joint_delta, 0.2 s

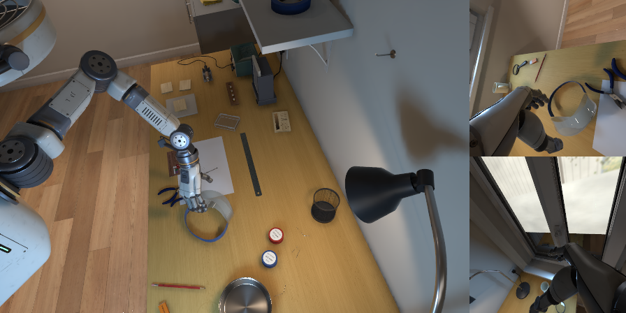R joints 135 33 -63 100 -92 105 -52, 387 -44 742, 44 64 -63, 77 -63 -10, 96, tips 15 -12 123, 21 106 124, 4 106 125, -13 107 122, -28 104 102. L joints 74 112 -119 103 121 -36 -123, 208 452 152, 24 33 -91, -18 94 29, 78, tips 15 0 124, 21 -93 126, 4 -93 125, -13 -94 121, -27 -93 108. Torso joints 673. Camera 636 178 934, -43 45 -78, 81 57 -12

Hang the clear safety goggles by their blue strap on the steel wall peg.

L522450480420535419414499t500500500i500500500m500501500l500499500
